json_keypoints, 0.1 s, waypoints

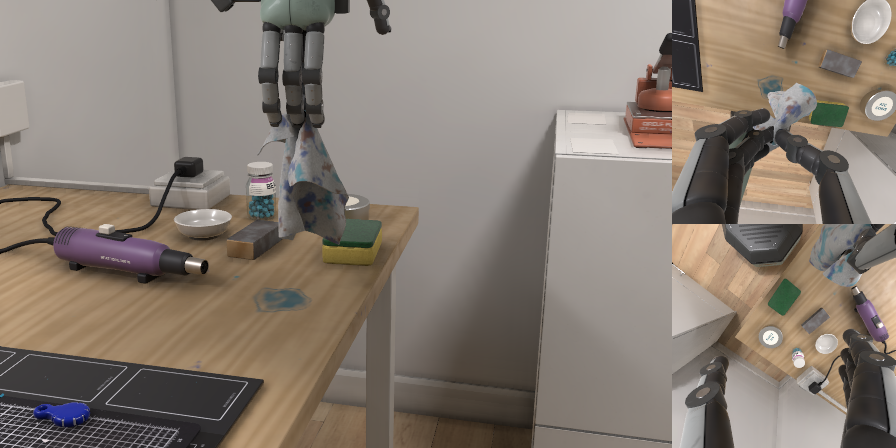R 549 110 289, 0 0 -100, 0 100 0, 126, tips 0 -75 145, 23 74 147, 0 74 147, -23 74 147. L 421 225 214, 0 1 -100, 77 -63 -1, 0, tips 0 0 140, 23 -25 146, 0 -14 149, -23 -24 146. Camera -371 639 366, 82 -48 -31, -50 -86 -1
{"right": {"points": [549.5, 110.1, 409.3, 549.4, 36.7, 289.5, 549.2, 182.8, 289.1], "thumb": [0.0, -75.3, 145.1], "index": [23.0, 73.6, 146.7], "middle": [0.0, 73.6, 146.7], "ring": [-23.0, 73.6, 146.7]}, "left": {"points": [421.4, 224.6, 333.5, 428.8, 219.1, 213.5, 413.3, 231.7, 213.6], "thumb": [0.0, -0.4, 140.3], "index": [23.0, -24.6, 146.4], "middle": [0.0, -14.0, 149.2], "ring": [-23.0, -23.8, 146.4]}}

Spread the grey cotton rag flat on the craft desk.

{"right": {"points": [549.1, 110.6, 409.3, 549.0, 37.3, 289.5, 548.9, 183.4, 289.2]}, "left": {"points": [430.0, 216.8, 326.6, 437.0, 210.8, 206.5, 422.1, 224.1, 206.6], "thumb": [0.0, -11.9, 132.8], "index": [23.0, -24.9, 146.5], "middle": [0.0, 4.4, 141.6], "ring": [-23.0, -23.5, 146.2]}}
